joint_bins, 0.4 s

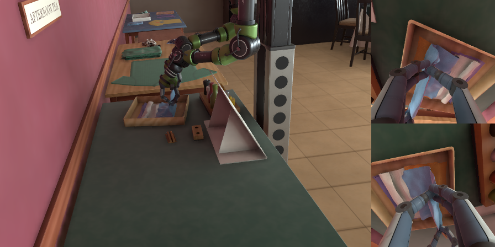R joints -12 -24 107 -20 -49 -143, 363 -182 121, -1 6 -100, -96 27 3, 0, tips 0 -5 146, 12 0 145, -12 5 147. L joints -42 -6 88 -33 -54 -118, 405 -16 99, 3 -8 -100, 100 9 2, 0, tips 0 -3 143, 12 -14 147, -12 -15 144. Torso joints 840. Base. Camera 467 1622 743, -7 -90 -42, -99 11 -7

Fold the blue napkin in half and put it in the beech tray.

127 124 137 131 121 127 0 128 128 128 128 128 128 128 128 128 128 125 136 134 120 122 0 128 128 128 128 128 128 128 128 128 128 128 128 128
